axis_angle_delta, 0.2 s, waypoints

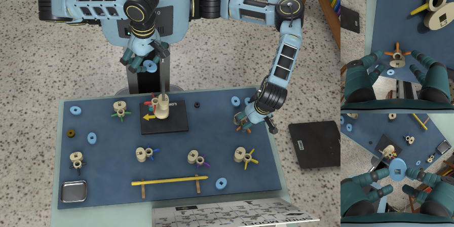R 412 -5 370, 0 0 -100, 63 -78 0, 27, tips 19 -21 109, 19 22 109, -19 17 107, -19 -16 107. L 448 342 74, -20 -8 -98, 38 -93 0, 57, tips 19 37 131, 19 -37 131, -19 -37 131, -19 37 131. Base. Camera 1106 1 1219, -53 5 -85, 8 100 1

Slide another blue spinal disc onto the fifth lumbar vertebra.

right position: -4.2 3.0 0.7; rotation: 0.01 -0.01 1.00 3.1; gripper: 1.3; thumb: 0.0 0.3 -0.1; index: 0.0 -0.5 -0.2; middle: 0.0 0.0 0.0; ring: 0.0 0.0 0.0
left position: 0.0 -0.1 0.1; rotation: 0.16 -0.27 -0.95 0.7; gripper: 5.7; thumb: 0.0 0.0 0.0; index: 0.0 0.0 0.0; middle: 0.0 0.0 0.0; ring: 0.0 0.1 0.0
base: 0.0 0.0 0.0
